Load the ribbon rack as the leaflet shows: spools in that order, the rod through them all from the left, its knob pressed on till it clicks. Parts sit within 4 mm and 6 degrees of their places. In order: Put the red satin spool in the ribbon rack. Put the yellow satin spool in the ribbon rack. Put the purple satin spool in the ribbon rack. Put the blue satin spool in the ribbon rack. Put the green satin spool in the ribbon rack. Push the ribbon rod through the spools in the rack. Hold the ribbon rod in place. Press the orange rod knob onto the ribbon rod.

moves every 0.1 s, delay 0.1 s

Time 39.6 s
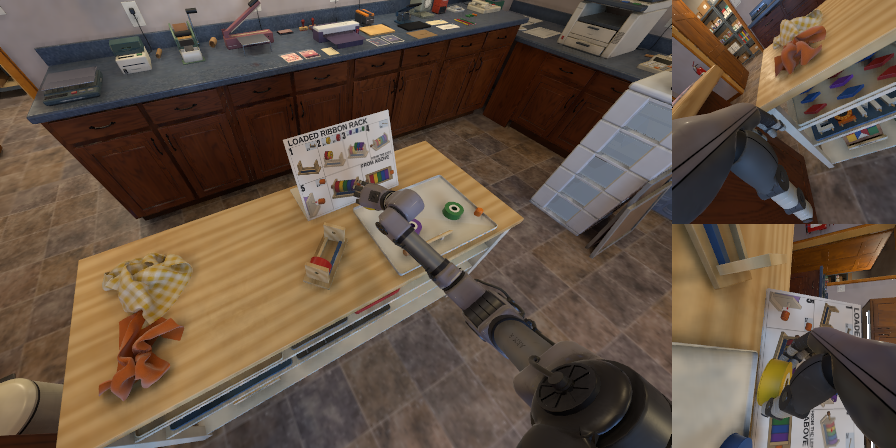C552 R531662401520572566405499531062t519512627i524588626m505590627r482620617l459607600e584640294 L393681200500600500567500425096t515512623i526395624m505394625r484394622l460398603e445622109 E458552

R493479482485498507500
R493480481485498508500
R493480481485498508500
R492481480485498507500
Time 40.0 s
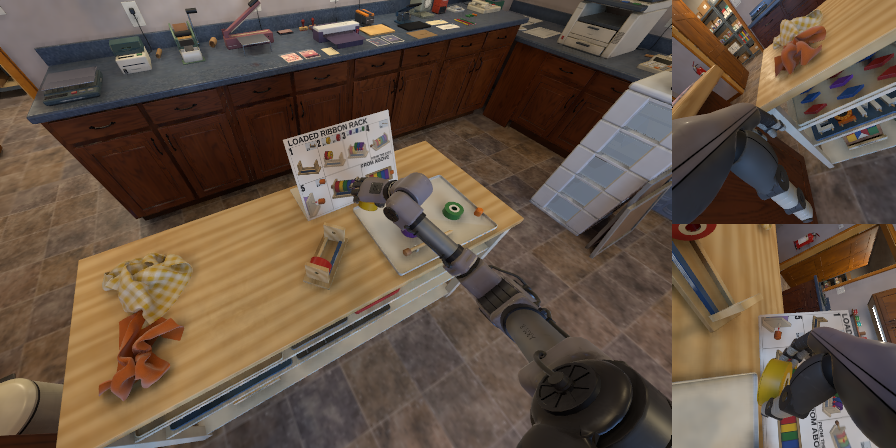C552 R528655393511585552404495529062t519512627i524588626m505590627r482620617l459608600e591633298 L393681200500600500567500425096t515512623i526395624m505394625r484394622l460398603e445622109 E458552

R491483481485498507500
R489488483484498508500
R489493485484497508500
R487495486485497508500
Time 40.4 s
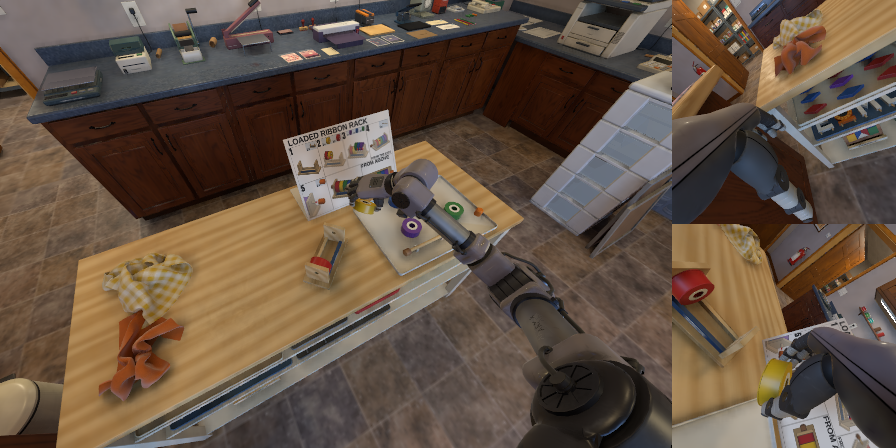C552 R523648383499596529404490527062t519512627i524588626m505590627r482620617l459608599e596627303 L393681200500600500567500425096t515512623i526395624m505394625r484394622l460398603e445622109 E458552

R486497486485498508500
R486498486485498508500
R487498487485498507500
R487499487485498507500
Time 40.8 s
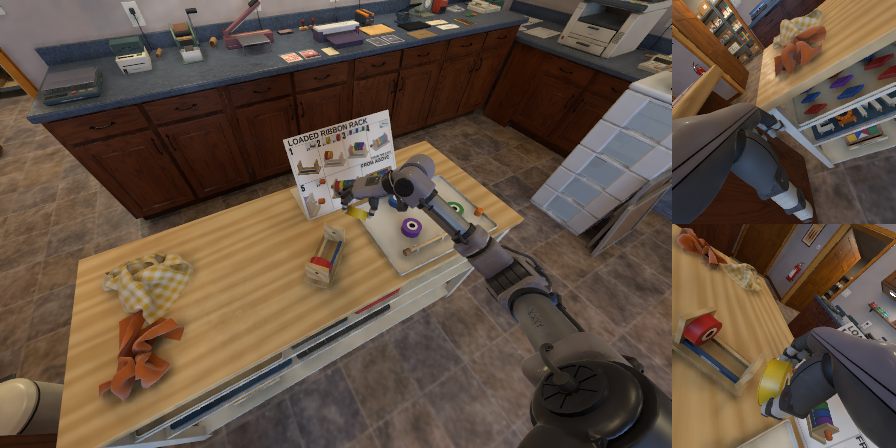C552 R517647376487599507405485526062t519512627i524588626m505590627r482620617l459608599e594625306 L393681200500600500567500425096t515512623i526395624m505394625r484394622l460398603e445622109 E458552

R486500486485498507500
R486500486486498507500
R487501486485498507500
R487501486485498507500
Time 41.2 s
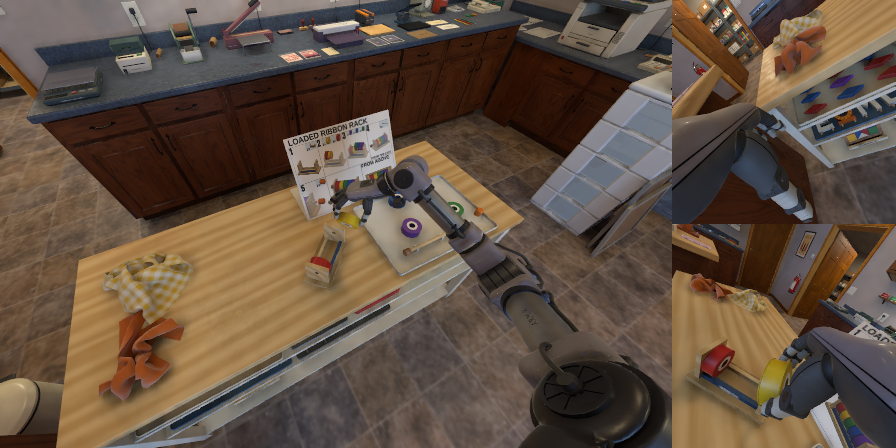C552 R510647369476596485406481527062t519512627i524588626m505590627r482620617l459608599e590625307 L393681200500600500567500425096t515512623i526395624m505394625r484394622l460398603e445622109 E458552

R487501485486498507500
R486501485486498508500
R486502485485498508500
R486502485485498507500
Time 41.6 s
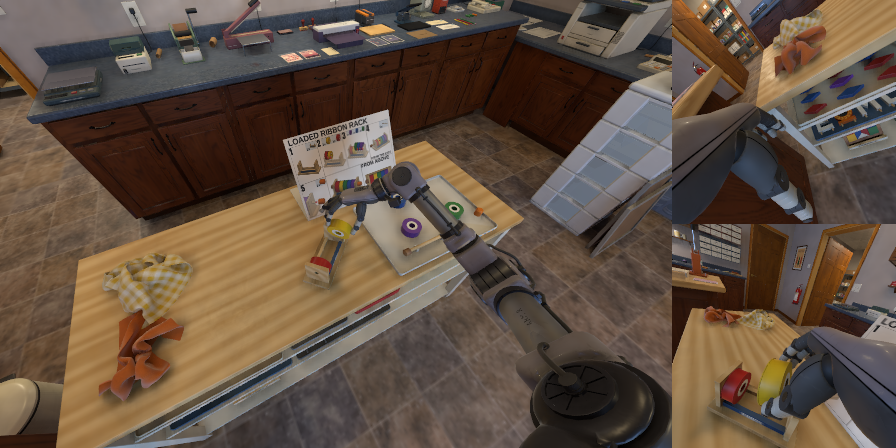C552 R504647361467587463407476529062t519512627i524588626m505590627r482620617l459608599e587627307 L393681200500600500567500425096t515512623i526395624m505394625r484394622l460398603e445622109 E458552

R487503487487498506500
R488508489490499505500
R490513492494500503500
R491518493497500501500
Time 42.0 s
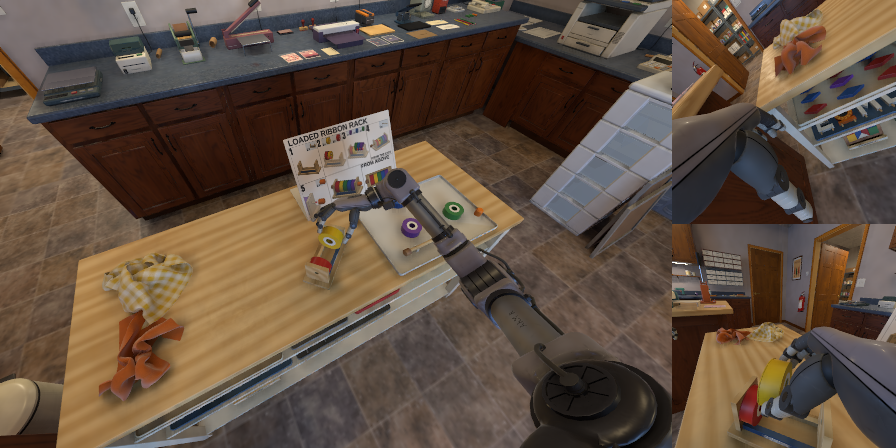C552 R498649355461576448409474531062t519512627i524588626m505590627r482620617l459608599e582629307 L393681200500600500567500425096t515512623i526395624m505394625r484394622l460398603e445622109 E458552

R492519496499500500500
R492520496
R493520497
R493519497
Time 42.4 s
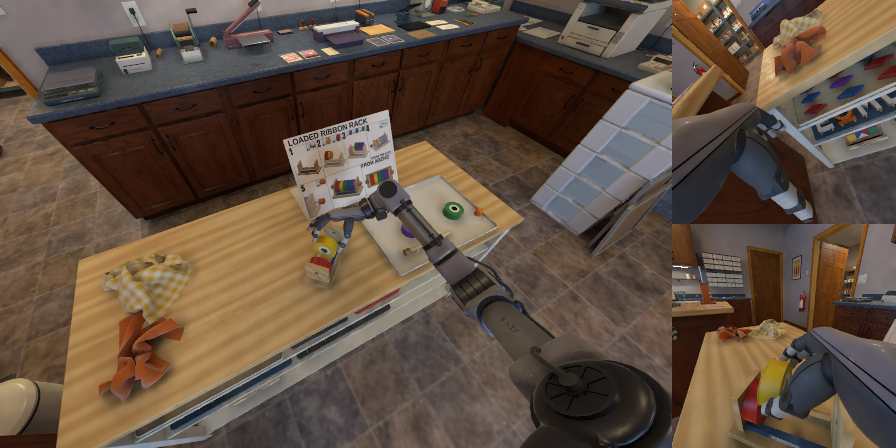C552 R494658353460575447409474531062t519512627i524588626m505590627r482620617l459608599e578634304 L393681200500600500567500425096t515512623i526395624m505394625r484394622l460398603e445622109 E458552

R493517497
R494513498
R497508499
R499504500
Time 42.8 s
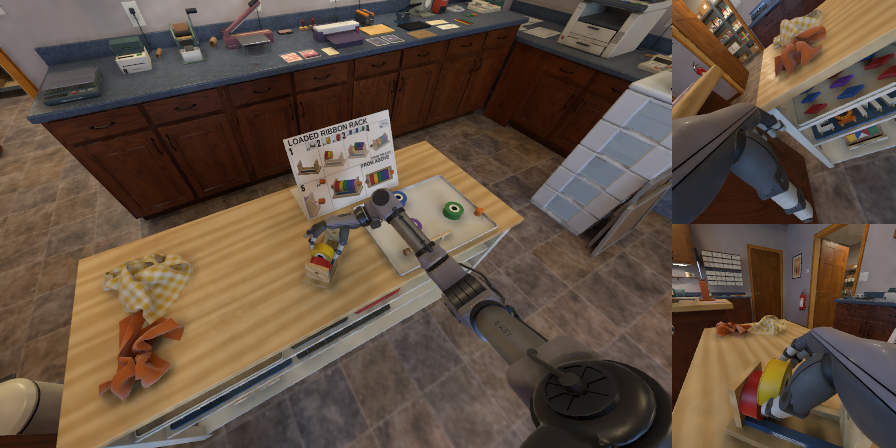C552 R492664352460575447409474531062t519512627i524588626m505590627r482620617l459608599e574636302 L393681200500600500567500425096t515512623i526395624m505394625r484394622l460398603e445622109 E458552

hold
hold
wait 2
R501502500501499500500
R501504500
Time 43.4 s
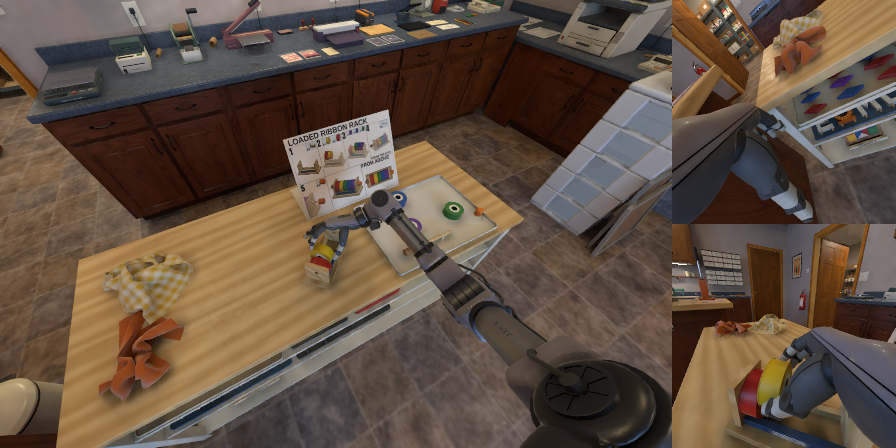C552 R491665352461575447409474531062t519512627i524588626m505590627r482620617l459608599e573637302 L393681200500600500567500425096t515512623i526395624m505394625r484394622l460398603e445622109 E458552

R501504500501499499500
R501505499502499499500
R501505499
R501505499502500500500
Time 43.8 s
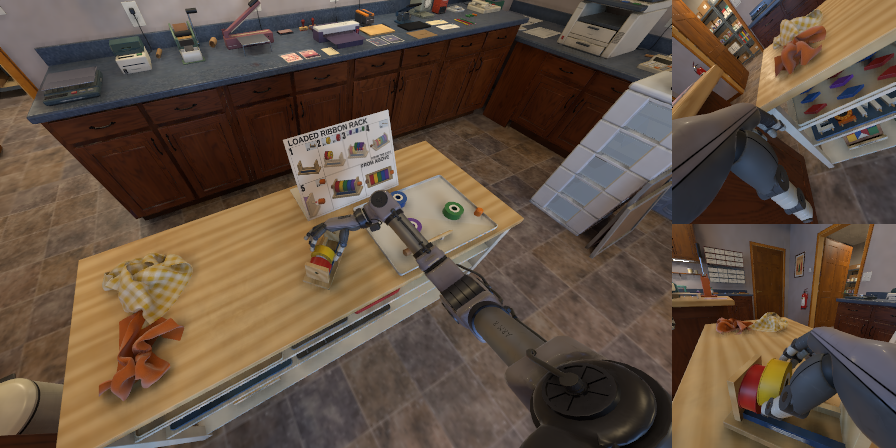C552 R492667352462576448408474529062t519512627i524588626m505590627r482620617l459608599e573637301 L393681200500600500567500425096t515512623i526395624m505394625r484394622l460398603e445622109 E458552

R501504500
R500503500501499499500
R499502500
R499502500500500500500
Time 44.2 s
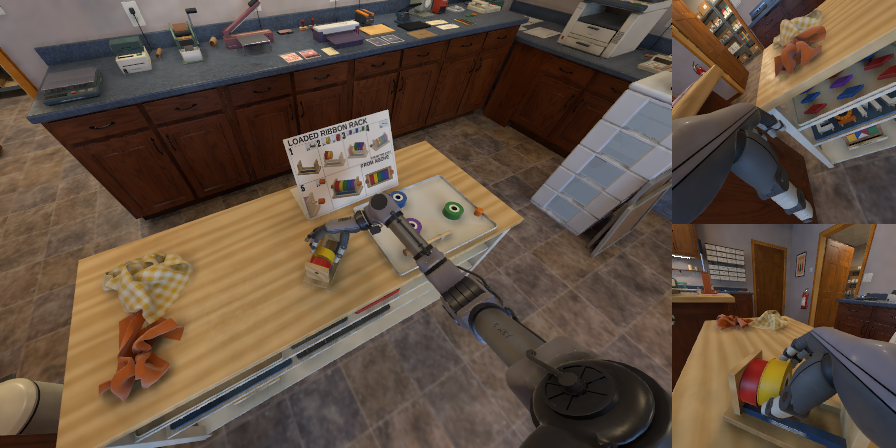C552 R492669352462578449408474528062t519512627i524588626m505590627r482620617l459608599e572638301 L393681200500600500567500425096t515512623i526395624m505394625r484394622l460398603e445622109 E458552

R500503499
R500503499
R500503500
hold
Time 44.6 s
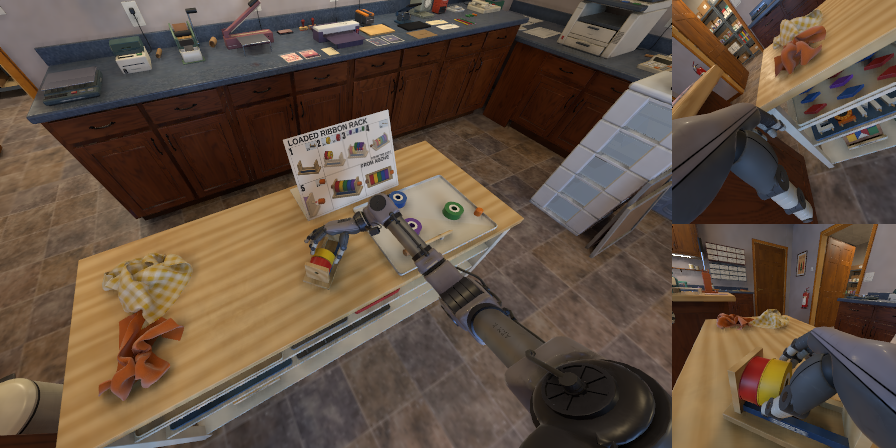C552 R492670351463578449408474528062t519512627i524588626m505590627r482620617l459608599e572638300 L393681200500600500567500425096t515512623i526395624m505394625r484394622l460398603e445622109 E458552

hold
R500500500
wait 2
R499500499
R499501499
hold
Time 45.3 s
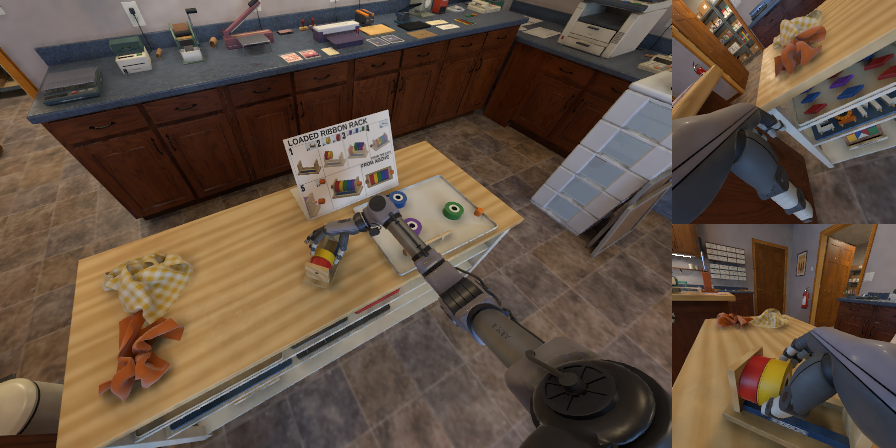C552 R492671351463578449408474528062t519512627i524588626m505590627r482620617l459608599e572638300 L393681200500600500567500425096t515512623i526395624m505394625r484394622l460398603e445622109 E458552

hold
hold
Rt498496501i500502501m500513500r499511493l499504497
Rt497495501i500500501
Rt498495500m500513499r499511492
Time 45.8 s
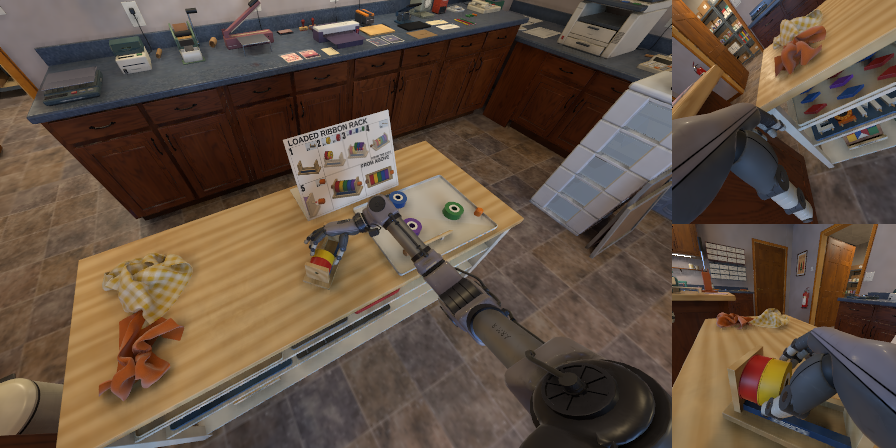C552 R492671351463578449408474528064t518511627i524589626m505591627r482623615l459609599e572638300 L393681200500600500567500425096t515512623i526395624m505394625r484394622l460398603e445622109 E458552

Rt499497499i500502500r499510491l499503497
Rt500501500i500504500m500499500r499510491l499503497
Rt500499500i500505500r499508492l499503497
Rt499496499i501506499r499505495
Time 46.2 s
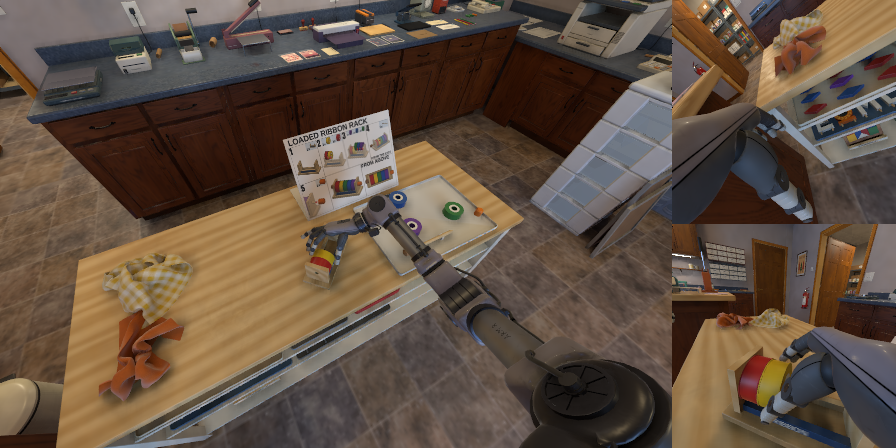C552 R492671351463578449408474528076t516506627i524591627m505603627r481638604l458612596e572638300 L393681200500600500567500425096t515512623i526395624m505394625r484394622l460398603e445622109 E458552

Rt499494499i501508499m500499499r500504497
Rt499490498l499503497
Rt499491498r500501499
Rt499493498i500503499r500501498l499503497
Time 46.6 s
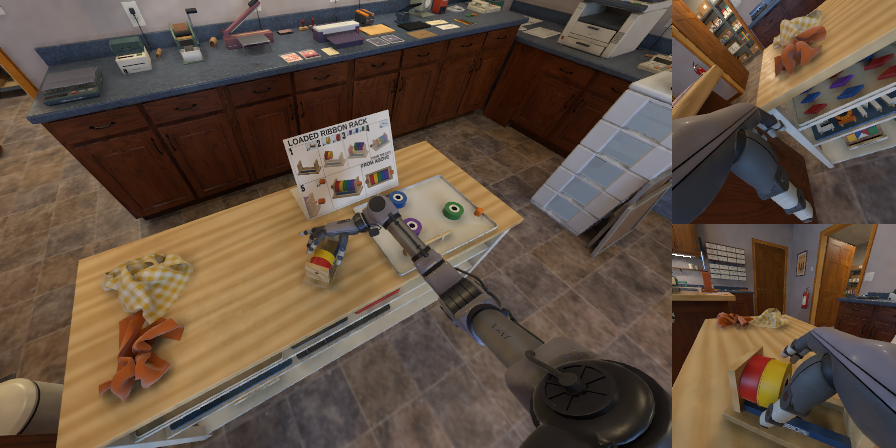C552 R492671351463578449408474528085t515501626i525601626m505601626r480645598l458613595e572638300 L393681200500600500567500425096t515512623i526395624m505394625r484394622l460398603e445622109 E458552

Rt499496499i500504499r500503496l499503497
R500499500t500497499m500500499r500504495l499503497
R500494500l499503497e501495500 L500495500e500495500
R500487500t500499500i500499500r500503496l499503497e500487500 L500486500e500486500
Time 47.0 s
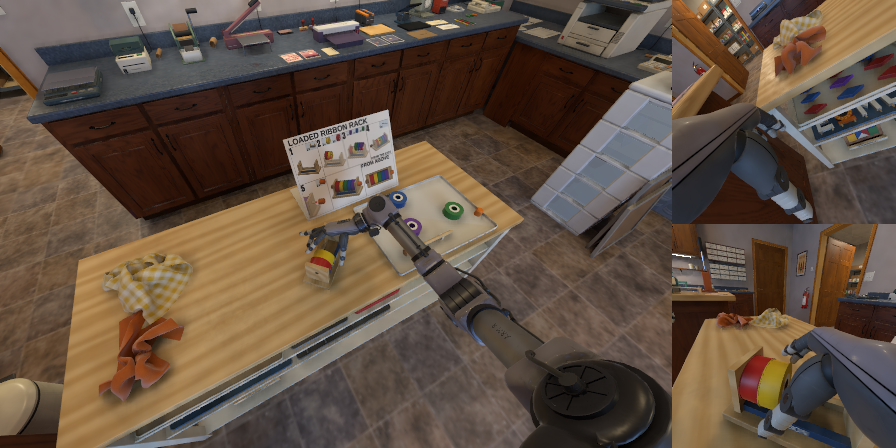C552 R492671351463578449408474528094t514493624i526604625m505601626r480645597l458614594e572638300 L393681200500600500567500425096t515512623i526395624m505394625r484394622l460398603e445622109 E458552

R500481500l499503497e500480500 L500480500e500480500
R500480500i500498500l499503497e500479500 L500480500e501480500
R500484500i500498500l499503497e500483500 L500484500e502484501
R500491500l499503497e500490500 L500491500e501491500
